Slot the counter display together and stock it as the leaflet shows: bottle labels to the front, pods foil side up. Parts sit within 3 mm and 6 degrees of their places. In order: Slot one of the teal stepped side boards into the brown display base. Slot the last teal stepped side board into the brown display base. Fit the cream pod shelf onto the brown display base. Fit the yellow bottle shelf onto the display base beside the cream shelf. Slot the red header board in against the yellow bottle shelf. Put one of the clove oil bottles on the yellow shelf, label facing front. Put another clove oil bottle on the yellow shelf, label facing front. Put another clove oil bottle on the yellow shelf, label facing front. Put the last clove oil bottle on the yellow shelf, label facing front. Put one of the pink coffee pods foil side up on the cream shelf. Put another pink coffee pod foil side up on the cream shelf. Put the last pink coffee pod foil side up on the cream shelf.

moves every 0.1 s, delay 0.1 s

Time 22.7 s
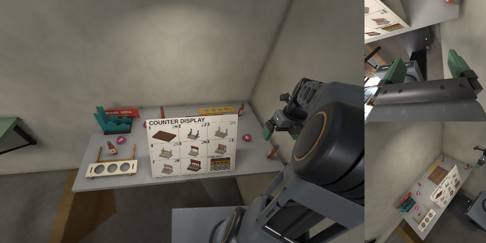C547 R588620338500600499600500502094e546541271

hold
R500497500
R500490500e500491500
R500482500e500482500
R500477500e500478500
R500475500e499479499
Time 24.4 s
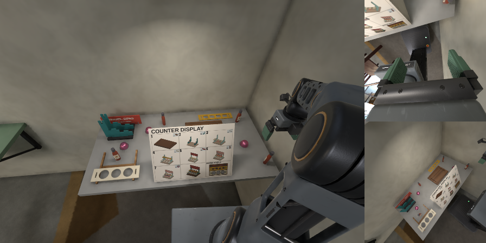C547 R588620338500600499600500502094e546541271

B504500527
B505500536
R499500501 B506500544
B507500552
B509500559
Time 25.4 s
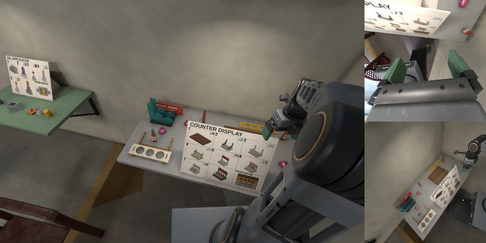C547 R588620338500600499600500502094e546541271

B512501581
B511501581
B511501582
B511501579
B511501576
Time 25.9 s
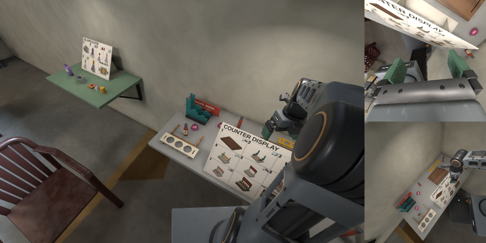C547 R588620338500600499600500502094e546541271

B511501572
B510501566
B509501561
B507501554
B506501546
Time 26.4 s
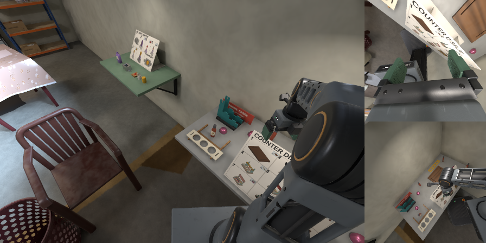C547 R588620338500600499600500502094e547541271

B505500539
B505500530
B503500521
R501500500 B501500511
B501500502
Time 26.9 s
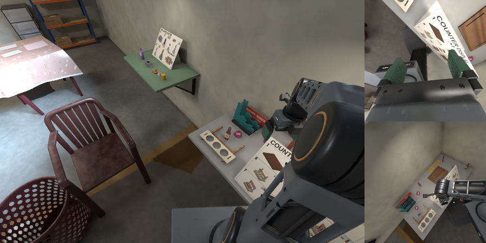C547 R588620338500600499600500502094e546541271

R501500499 B502500492
B505500482
B507500471
B510500462
R501500500 B512500453
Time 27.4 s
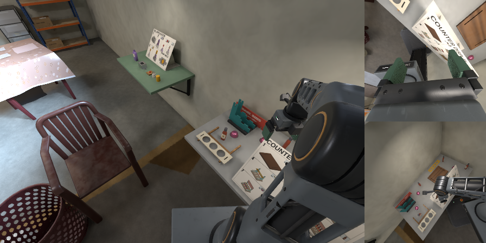C547 R588620338500600499600500502094e546541271

B514500445
B516499438
B518499432
B519499427
B520499423
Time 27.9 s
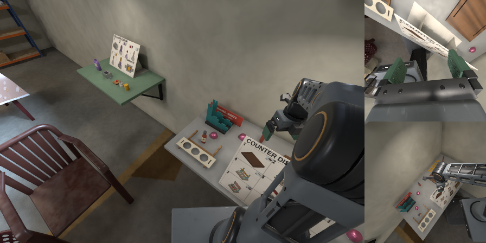C547 R588620338500600499600500502094e546541270

B522498418
R501500500 B522498417
B522498417
B522498417
B521498420
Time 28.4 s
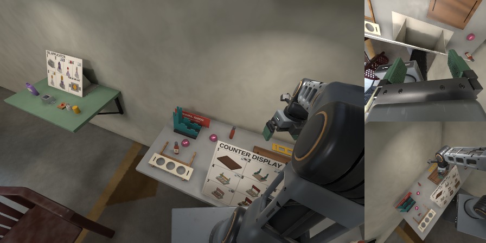C547 R589620338500600499600500502094e546541270

B520498424
B520498427
B518499433
B516499440
B515499446
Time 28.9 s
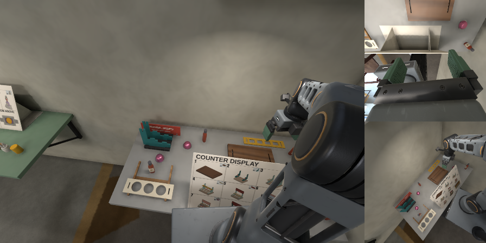C547 R589620337500600499600500502094e546541270

R499500500 B513499454
B510499463
B507499472
B505499482
B503499491
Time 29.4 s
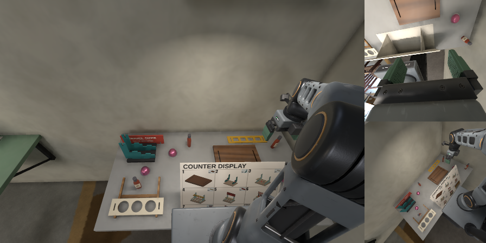C547 R588620338500600499600500502094e546541271

R499500501
hold
hold
hold
R489504502500497500500 B500500500
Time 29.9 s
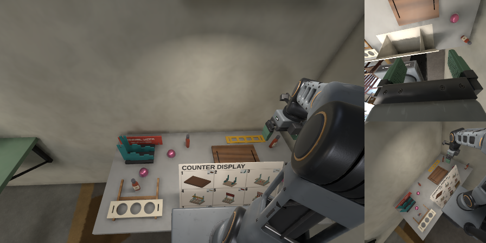C547 R588620338500600499600500502094e546541271

R477508504500493500500
R463513506500489500500
R455516508500486500500
R450518509500485500500
R448518509500485501500
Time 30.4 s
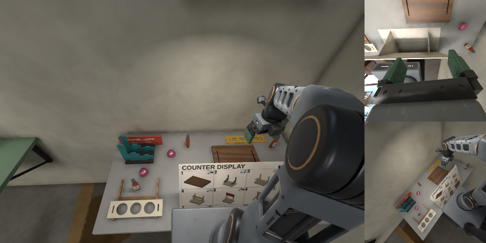C547 R574625340500600499598500517094e544541270

R448518509500484501500
R448519509501484501500
R448519509501484501500
R448519509500485501460
R448519508500485501460
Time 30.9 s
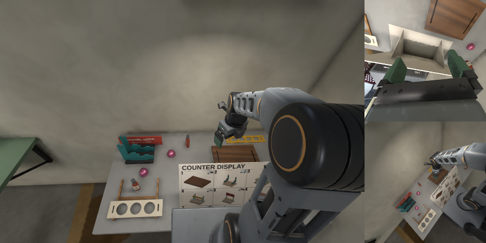C547 R543636346500600499588500548094e540541274

R447519509500484501460
R447518509500484500500
R447519510500484500460
R448519510501484501460
R448519509500484501460
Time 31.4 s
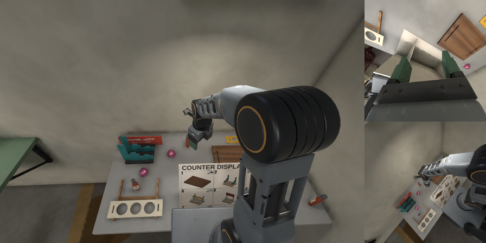C547 R515647351501600499570500572065e533544286

R448519509500485501467
R448520509500485501500
R448520509500484501500
R448520509500484501500
R448520509501484501500
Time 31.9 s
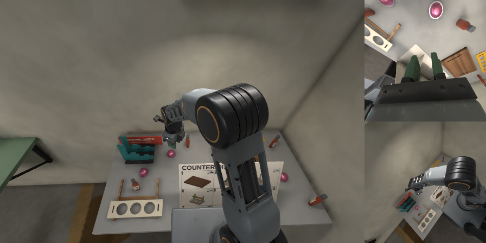C547 R487657356501600499546501589028e519553298

R448521509501484501500
R449521510500485501500
R448522510500485501500
R449523509500485501500
R450524508500485501500
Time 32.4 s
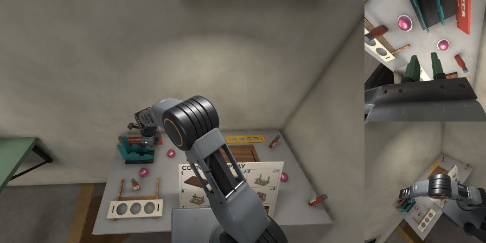C547 R459668360500600499519501598028e503567307

R452527509501485501500
R458529508501487500500
R474530505500492500500
R490528503
R499517502
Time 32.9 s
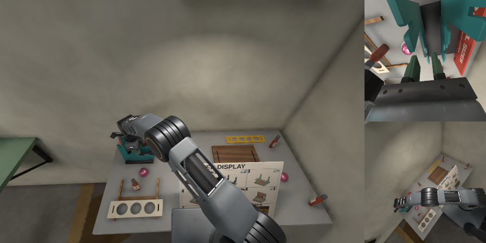C547 R439683364501600499497501600028e489588312

R501506501501500501500
R500500500
hold
hold
hold
R501513500
